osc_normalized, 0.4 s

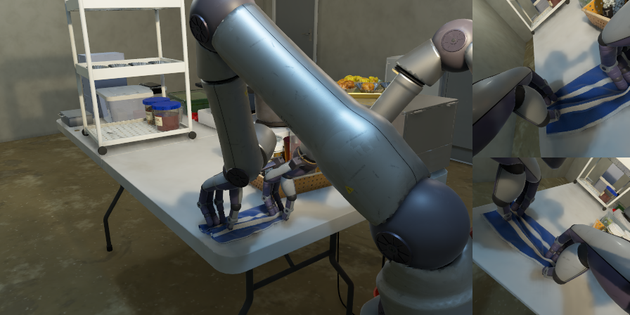R 513 223 20, -8 3 -100, 85 53 -5, 20, tips 16 33 137, 24 69 138, 5 70 138, -13 70 134. L 492 368 29, 2 3 -100, -88 -47 -3, 19, tips 17 -33 137, 24 -68 138, 5 -69 138, -13 -69 134. Camera -368 519 481, 93 -20 -32, -22 -98 -3

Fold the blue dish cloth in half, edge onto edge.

[0.000, 0.000, 0.000, 0.000, 0.000, 0.000, 0.62, 0.000, 0.000, 0.000, 0.000, 0.000, 0.000, 0.000, 0.000, 0.000, 0.000, 0.000, 0.000, -0.002, -0.002, -0.059, 0.000, 0.000, 0.000, 0.68, 0.001, 0.016, 0.010, -0.001, -0.024, 0.003, 0.000, -0.012, 0.002, 0.000, 0.000, 0.000]
